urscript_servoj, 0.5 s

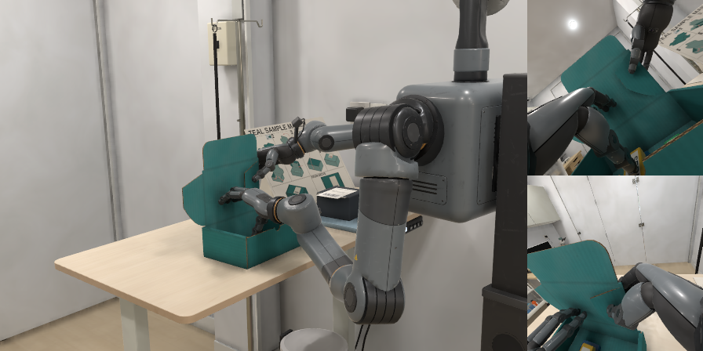R joints 63 44 -66 94 70 -26 72, 653 73 1056, -15 78 -61, 98 18 0, 2, tips 17 36 121, 24 53 123, 6 55 122, -14 61 120. L joints -8 12 -25 110 -61 -35 69, 578 163 976, 73 9 -68, -67 -9 -73, 96, tips 17 10 123, 29 -105 124, 6 -107 124, -18 -107 121. Torso joints 702. Base. Camera -587 1022 1392, 76 -61 -21, -63 -78 -3
servoj([1.1071, 0.7736, -1.1582, 1.6353, 1.2261, -0.4550, 1.2481]) # right
rq_move(250) # right
set_thumb([0.017, 0.036, 0.121]) # right
set_index([0.024, 0.053, 0.123]) # right
set_middle([0.006, 0.055, 0.122]) # right
set_ring([-0.014, 0.061, 0.120]) # right
servoj([-0.1421, 0.2123, -0.4341, 1.9155, -1.0605, -0.6097, 1.1994]) # left
rq_move(0) # left
set_thumb([0.017, 0.010, 0.123]) # left
set_index([0.029, -0.105, 0.124]) # left
set_middle([0.006, -0.107, 0.124]) # left
set_ring([-0.018, -0.107, 0.121]) # left
set_torso([0.702])
set_base([0.000, 0.000, 0.0000])

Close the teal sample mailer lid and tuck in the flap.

servoj([1.1061, 0.7770, -1.1575, 1.6393, 1.2270, -0.4545, 1.2468]) # right
rq_move(241) # right
set_thumb([0.017, 0.034, 0.121]) # right
set_index([0.024, 0.055, 0.124]) # right
set_middle([0.006, 0.057, 0.122]) # right
set_ring([-0.014, 0.064, 0.120]) # right
servoj([-0.1664, 0.2501, -0.4718, 2.1081, -0.9148, -0.7326, 1.0237]) # left
rq_move(64) # left
set_thumb([0.016, -0.002, 0.123]) # left
set_index([0.027, -0.088, 0.125]) # left
set_middle([0.006, -0.089, 0.124]) # left
set_ring([-0.017, -0.091, 0.121]) # left
set_base([0.000, 0.000, -0.0004])
